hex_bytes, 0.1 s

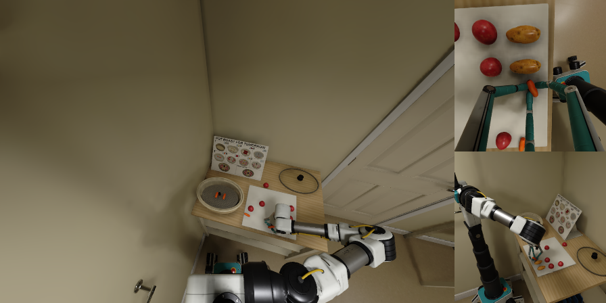R 288 1172 274, 0 100 0, -74 0 -68, 14, tips 0 -11 198, 15 9 199, -11 4 198. Base. Camera 1195, 0 79 61, 100 1 0

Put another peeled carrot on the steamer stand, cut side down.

7FF7FE78E800800800FFF800800800800800800800800800800800800
